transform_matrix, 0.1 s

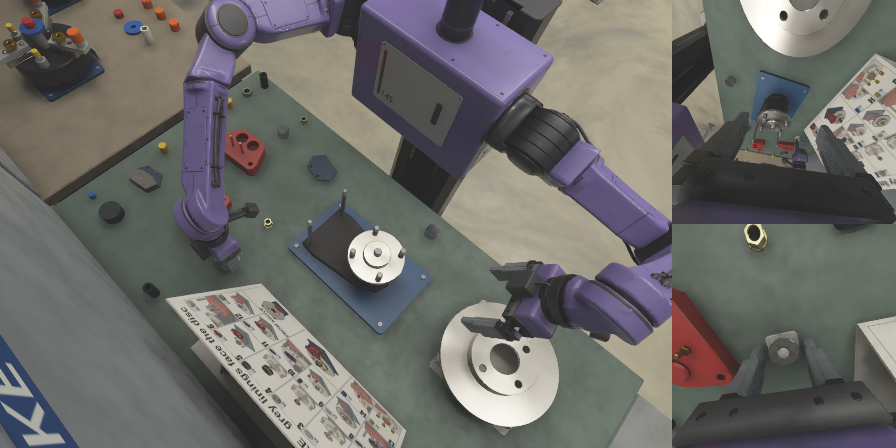R 589 -92 22, 0 0 -100, 0 100 0, 55. L 355 355 254, 9 -46 -88, 98 18 0, 94. Base. Camera 676 293 888, -34 -28 -90, -71 70 5
right matrix: -1.000 0.000 0.000 0.589 0.000 1.000 0.001 -0.092 0.000 0.001 -1.000 0.022; gripper: 0.055
left matrix: -0.154 0.984 0.085 0.355 0.869 0.176 -0.462 0.355 -0.470 0.003 -0.883 0.254; gripper: 0.094
base: 0.000 0.000 0.000

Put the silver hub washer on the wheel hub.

right matrix: -1.000 0.000 0.000 0.590 0.000 1.000 0.001 -0.092 0.000 0.001 -1.000 0.022; gripper: 0.030
base: 0.000 0.000 -0.001
